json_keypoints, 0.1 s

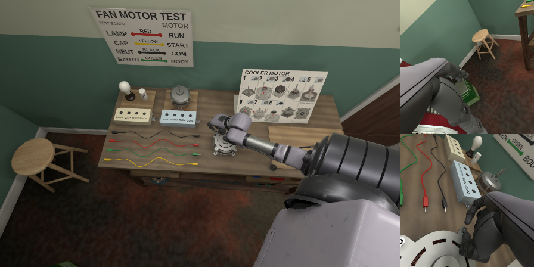R 352 -453 77, -1 0 -100, 99 -15 -1, 7, tips 15 31 108, 22 62 109, 5 44 74, -11 40 66, -27 38 59. L 265 414 197, 0 0 -100, -99 -14 0, 96, tips 15 12 123, 26 -105 124, 5 -106 125, -16 -106 122, -40 -102 103. Base. Head -57 65. Camera 193 -51 953, 23 -35 -91, -84 -54 0
{"right": {"points": [352.8, -452.5, 197.0, 338.7, -451.0, 77.1, 365.0, -455.0, 76.9], "thumb": [15.2, 31.1, 108.0], "index": [22.2, 61.8, 109.4], "middle": [5.0, 43.7, 74.1], "ring": [-11.3, 40.3, 65.6], "little": [-27.0, 37.5, 59.5]}, "left": {"points": [265.4, 414.0, 317.3, 207.5, 405.8, 197.5, 322.3, 421.9, 197.0], "thumb": [15.0, 12.0, 123.1], "index": [25.9, -105.5, 124.4], "middle": [5.0, -106.2, 125.3], "ring": [-16.1, -106.3, 121.7], "little": [-39.7, -102.0, 103.2]}, "base": [0.0, 0.0, 0.000], "head": [-0.995, 1.134]}

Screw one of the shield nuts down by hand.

{"right": {"points": [354.1, -452.6, 197.0, 341.0, -455.9, 77.0, 367.4, -449.5, 77.0], "thumb": [15.2, 31.3, 108.0], "index": [22.5, 61.5, 109.0], "middle": [5.0, 43.9, 73.5], "ring": [-11.5, 40.3, 65.7], "little": [-27.5, 38.2, 59.0]}, "left": {"points": [265.7, 414.2, 317.5, 207.9, 406.1, 197.7, 322.8, 422.3, 197.3], "thumb": [15.0, 11.9, 123.1], "index": [25.9, -105.4, 124.4]}, "base": [-0.1, 0.0, 0.000]}
